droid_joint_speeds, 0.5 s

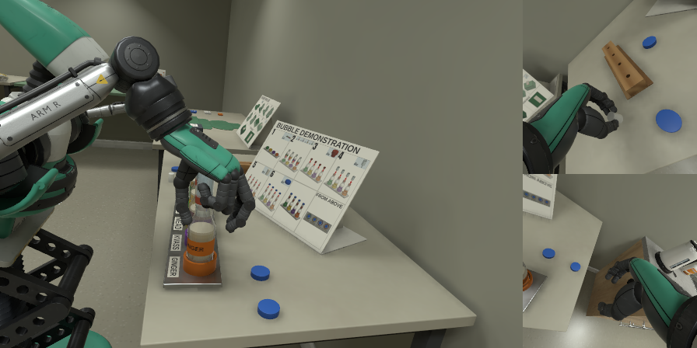R joints 123 96 -70 123 85 -91 37, 441 -399 1019, 0 0 -100, 98 -21 0, 47, tips 15 15 124, 24 78 125, 6 78 125, -10 40 66, -21 39 59. L joints 139 109 -109 100 87 -67 -10, 452 570 862, 0 0 -100, -100 0 0, 13, tips 15 -33 125, 24 -59 126, 6 -62 126, -10 -41 59, -22 -41 53. Torso joints 128. Base. Camera 385 -835 1231, 26 92 -30, 96 -24 12

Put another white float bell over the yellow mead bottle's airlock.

[-0.02, 0.01, -0.02, 0.01, -0.01, 0.03, 0.01, 0.50, 0.000, 0.000, 0.000, 0.000, 0.000, 0.000, 0.000, 0.000, 0.000, 0.000, 0.000, 0.000, 0.000, 0.000, 0.000, 0.13, -0.06, 0.14, 0.47, -0.09, -0.31, 0.49, 1.00, 0.001, -0.004, -0.001, 0.000, 0.002, -0.001, 0.000, 0.003, -0.001, 0.000, -0.003, -0.003, -0.001, -0.002, -0.002, 0.008, 0.000, 0.000, 0.000]
